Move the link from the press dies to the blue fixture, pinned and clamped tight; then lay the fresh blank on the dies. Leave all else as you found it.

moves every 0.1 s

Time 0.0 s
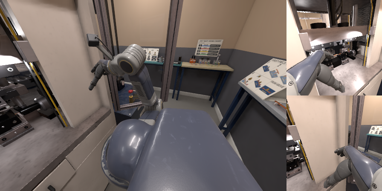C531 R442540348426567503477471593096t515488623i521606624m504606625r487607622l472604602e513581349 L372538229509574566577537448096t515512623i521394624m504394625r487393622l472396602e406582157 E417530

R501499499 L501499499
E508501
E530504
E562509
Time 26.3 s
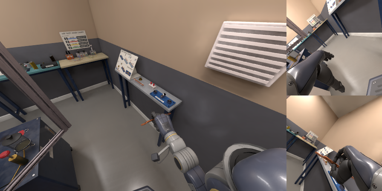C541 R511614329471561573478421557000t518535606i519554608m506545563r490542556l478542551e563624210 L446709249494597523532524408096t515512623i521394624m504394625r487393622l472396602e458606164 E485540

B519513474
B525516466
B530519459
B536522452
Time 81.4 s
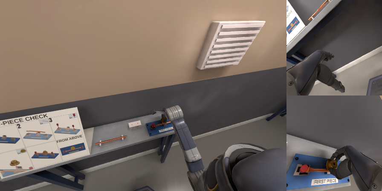C541 R535646351500600500524500597023t514529624i525568626m506566624r490541557l478541551e559637266 L446709248494597523532524408096t515512623i521394624m504394625r487393622l472396602e459606163 E485540

R501500499500551499500
R501500499500537499500
R501500499499522500500
R502500499499516500500
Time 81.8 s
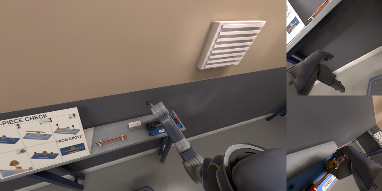C541 R535646351500600501573500569022t511529624i526567626m506566624r490542556l478541551e557634277 L446709248494597523532523408096t515512623i521394624m504394625r487393622l472396602e460606163 E485540

R502500498499514500500
R503500498499514500500t509530488r500501499
R503499498499515500500e488498508
R502499498499515500500t512530488i494479492m500487495e474502502
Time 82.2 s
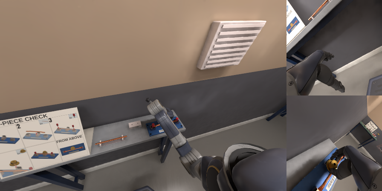C541 R535646351500600501585499552022t509530623i527567626m506567624r490543556l478541551e554632281 L446709248494597523532523408096t515512623i521394624m504394625r487393622l472396602e459606163 E485540

R502499497499512500500e469504496
R503500496499507500500
Rt514530488i494478492
R503500496
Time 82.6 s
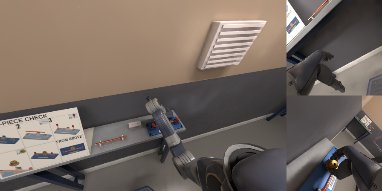C541 R535646351500600502590499543022t509530623i527567626m507567624r490543556l478541551e546634280 L447709248494597523532523408096t515512623i521394624m504394625r487393622l472396602e460606163 E485540

hold
Rt510519494i496486496m499492497
Rt501503500i499498500m500498500
Rt500499500i500501500m500501500
Rt498498500i500503500m500503500
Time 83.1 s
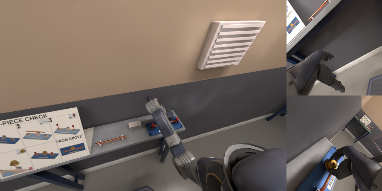C541 R536646351500600501590499543024t510528624i527568627m507567625r490543556l478541551e546634280 L446709248494597523532524408096t515512623i521394624m504394625r487393622l472396602e459606163 E485540

Rt498497499i500504499m500505500
Rt500493499i500508499m500507500r500499501l500499501
Rt503490500i498509499m500508500r500497503l501498503
Rt505493501i498505500m500504501r500498506l500498505
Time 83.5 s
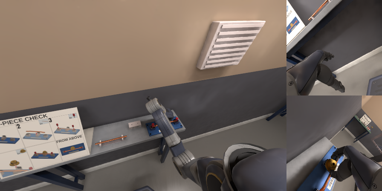C541 R536646351500600500591500542035t509523623i527573626m507573625r490542556l478541551e545634280 L446709248494597523532524408096t515512623i521394624m504394625r487393622l472396602e459606163 E485540

Ri498501500r500499504
Rt503500501r500500503
R500499499500492500500i499499500r500500502l501500502
R500500499500472500500i499499500r500500502l501500502
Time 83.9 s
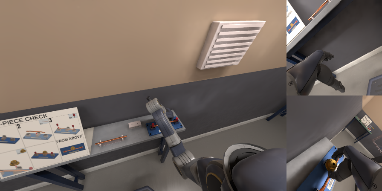C541 R536646351500600500589500547043t514518624i525576626m507576626r490540562l478539556e546634280 L446709248494597523532524408096t515512623i521394624m504394625r487393622l472396602e459606163 E485540

R500500499500456500500t501500500r500500502
R500499499500450500500r500500502l500500502
R500499499500449500500r500500502
R501499499500449500500r500500502l500500502
